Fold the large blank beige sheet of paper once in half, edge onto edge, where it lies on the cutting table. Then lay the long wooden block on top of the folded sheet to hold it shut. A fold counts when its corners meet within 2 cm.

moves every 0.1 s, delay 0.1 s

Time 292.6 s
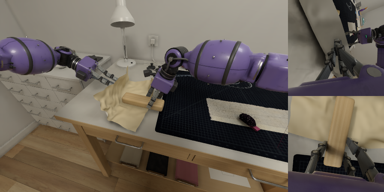C538 R509601362468594512533500594060e588534295 L462582376585551486549415482003e390527306

L526493493499504505500
L527496492499503505500
L527500492500503505500
L527503492500503505500
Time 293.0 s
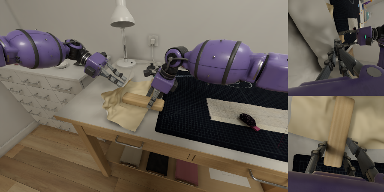C538 R509601362468594512533500594060e588534295 L474581372579558482555419480003e393525308

L525505493500502505500
L516504496
L505501498500500501500
L499500500
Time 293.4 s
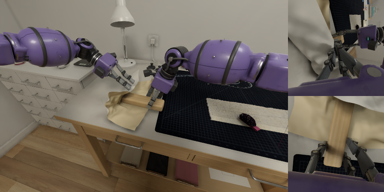C538 R509601361468594512533500594060e588534294 L481582370576562480558421479003e396524310

hold
R500501500
hold
hold
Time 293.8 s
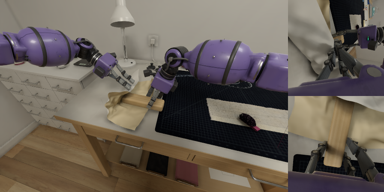C538 R509601361468594512533500594060e588534294 L481582370576562480558421480003e396524310

hold
hold
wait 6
L498500501
L488497504500499498500
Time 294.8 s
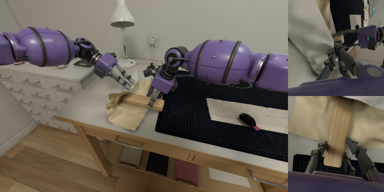C538 R509601361468594512533500594060e588534294 L480582370576562480558421480003e395524310

R499502500499500497500 L476494507500499496500
L469495508500498495500e492502494
R499503500499500496500 L469497508500498495500e493501494
L468500508500498495500e493505495
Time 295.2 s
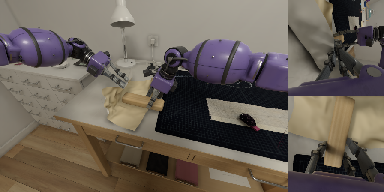C538 R509601361469594511534500594060e587534295 L470580373580557482554418481003e392525307

L467503507500498495500e494505496
L466507505499499496500
L467508503499499496500
R500503500 L469511499499499497500
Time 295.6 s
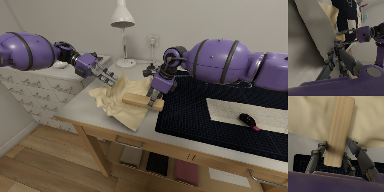C538 R509601362470595511534500594060e587534295 L456582376584551483549414483003e390528306

L468513496500499497500
L469515494500500497500
L472515493499500498500
L483510495
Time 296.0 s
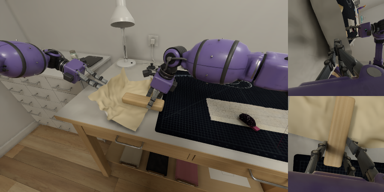C538 R509601362470595511534500594060e587534295 L442587374587547484545412483003e387531304

hold
hold
hold
hold
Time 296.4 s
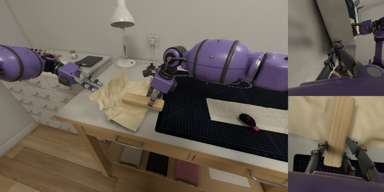C538 R509601362470595511534500594060e587534295 L439589373587547484545412484003e387532303

hold
hold
L503506491498503500500
L506511482497506501500
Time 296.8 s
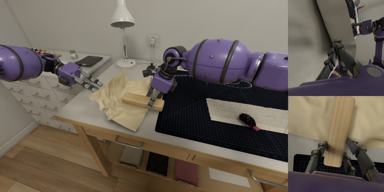C538 R509601362470595511534500594060e587534295 L439589372587547483545412484003e387532303

L510510482497506502500
L512503486498505502500
L515497489499503502500
L517493492500501502500
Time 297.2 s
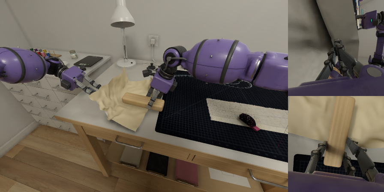C538 R509601362470595511534500594060e586534295 L444592365584548475546412484003e386531302

L519491493501500503500
L520490494501500503500
L521492494501500503500
L522494493501500503500
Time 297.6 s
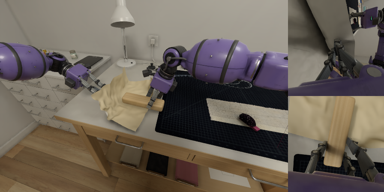C538 R509601362470595511534500594060e586534295 L452588362582552475549415483003e384527300

L523496493501500503500e501491499
L523498493501500504500
L523500493501500504500
L522503493501500504500
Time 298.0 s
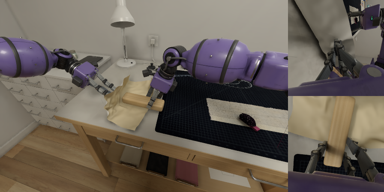C538 R509601362471595511534500594060e586534295 L463587358578557476554418481003e385524299

L522505494502501504500
L522506494502500504500
L520508494501500504500
L518508494501500503500
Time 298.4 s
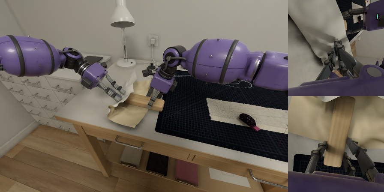C538 R509601362471595511534500594060e586533295 L472589355575563477559422479003e386523301

L511506496501500502500
L504502499
hold
hold
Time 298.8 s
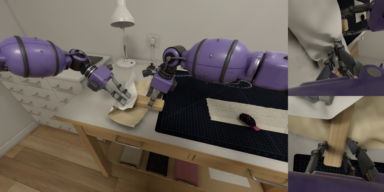C538 R509601362471595511533500594060e586533295 L476591354573565478561424478003e387523301

hold
hold
hold
hold
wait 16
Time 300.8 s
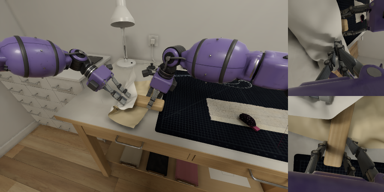C538 R509601362472595511534499594060e586533295 L476591354573565478561424478003e387523301

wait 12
L487493505499500498500
L473486509498500496500
L465485512498500495500
L464489513498500495500
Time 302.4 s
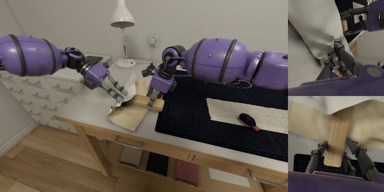C538 R509601362472595511533499594060e586533296 L469587357575561477558421479003e385524299

L463493515498500494500
L464497518498500494500e504504505
L469502523498500495500
L478505528498500496500
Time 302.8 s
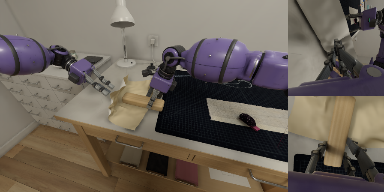C538 R509601362472595511533499594060e586533296 L453584364581554475551416482003e386526302

L491508530499500497500
L503508530
L514505523
L521502515500500502500
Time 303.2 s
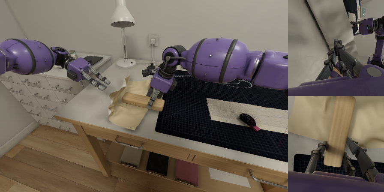C538 R509601361472595511533499594060e586533295 L450586376583550475547414483003e396533311

L526499505501500503500
L529497497502500504500
L529498493502500505500
L528500492502500505500
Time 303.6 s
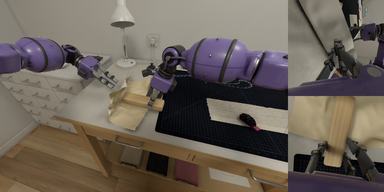C538 R509601362472595511533499594060e586533296 L461586377580555475551416481003e397530312

L526504493502500504500e501489498
L524507493501500504500
L522510494501500504500
L520514495501500504500
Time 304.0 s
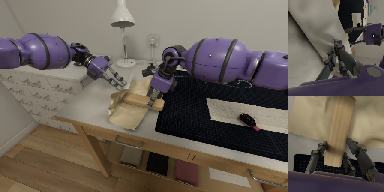C538 R509601362472595511533499594060e586533296 L472588374576560476557420480003e398527313

L516515496501499504500
L513515496501500503500
L508509498501500501500
hold
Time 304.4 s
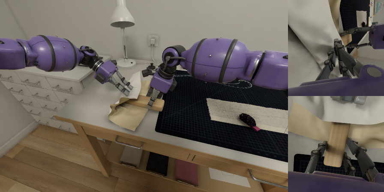C538 R509601362472595511533499594060e586533296 L479594372573564477561424478003e400528314

hold
hold
hold
hold
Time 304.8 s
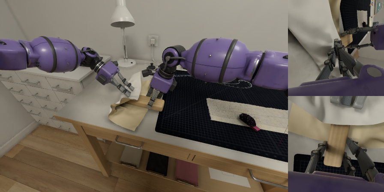C538 R509601362472595511533499594060e586533296 L479594372573564478561424478003e399528314

hold
hold
hold
L500501500
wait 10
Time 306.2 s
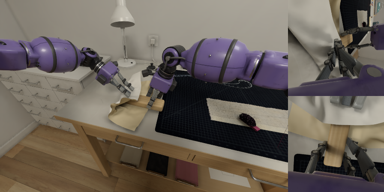C538 R509601362472595511533499594060e586533296 L479594372573564478561424478003e399528314

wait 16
L501503500
L503505499
L505505499
L507504499
